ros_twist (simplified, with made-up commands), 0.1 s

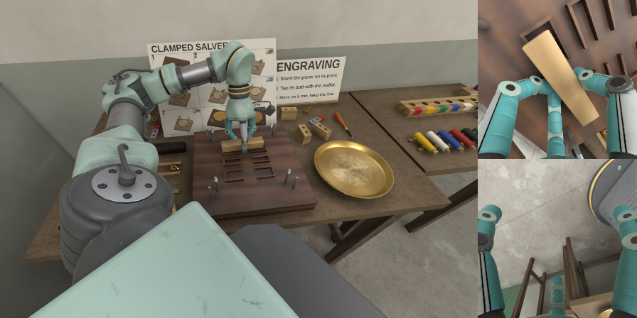R 222 -502 967, 0 0 -100, 0 100 0, 142, tips 0 -82 147, 71 41 147, -71 41 147. L 386 378 852, -14 -26 -96, -54 -79 29, 16, tips 0 29 147, 5 -8 138, -6 -8 139. Base. Head 47 49. Camera 74 56 1288, 45 49 -75, 74 -68 0

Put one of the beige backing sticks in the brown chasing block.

right_twist: {linear: {x: 0.000, y: 0.000, z: 0.000}, angular: {x: 0.00, y: 0.00, z: 0.00}}
right_gripper: {position: 0.142}
right_thumb: {thumb_x: 0.000, thumb_y: 0.000, thumb_z: 0.000}
right_index: {index_x: 0.000, index_y: 0.000, index_z: 0.000}
right_middle: {middle_x: 0.000, middle_y: 0.000, middle_z: 0.000}
left_twist: {linear: {x: -0.006, y: -0.009, z: -0.007}, angular: {x: 0.20, y: -0.14, z: 0.00}}
left_gripper: {position: 0.002}
left_thumb: {thumb_x: 0.000, thumb_y: 0.000, thumb_z: 0.000}
left_index: {index_x: 0.000, index_y: 0.000, index_z: 0.000}
left_middle: {middle_x: 0.000, middle_y: 0.000, middle_z: 0.000}
cmd_vel: {linear: {x: 0.000, y: 0.000}, angular: {z: 0.00}}
head: {pan: 0.00, tilt: 0.00}
